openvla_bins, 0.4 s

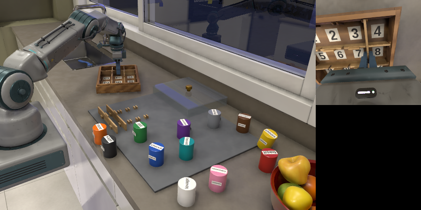R -210 -177 1487, 0 89 46, -13 -46 88, 5. Base. Camera 563, 0 -89 -46

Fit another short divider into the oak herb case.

128 128 128 128 128 128 43 128 128 128
